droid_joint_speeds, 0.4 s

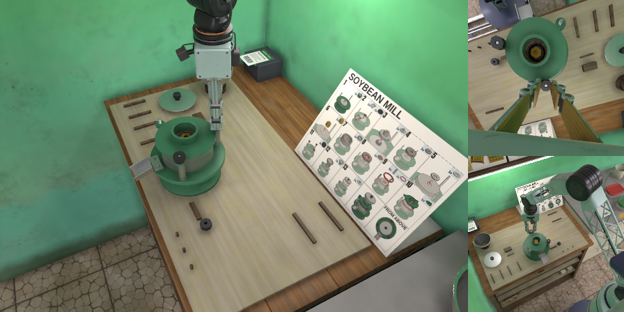R joints -19 39 103 0 38 -136, 761 250 190, 0 0 -100, 43 90 0, 29. Torso joints 230. Base. Camera 463 -462 835, 31 62 -72, 90 -44 0

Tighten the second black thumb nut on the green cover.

[0.00, 0.00, 0.00, 0.00, 0.00, 1.50, 0.91, 0.000, 0.000, 0.000, 0.000]
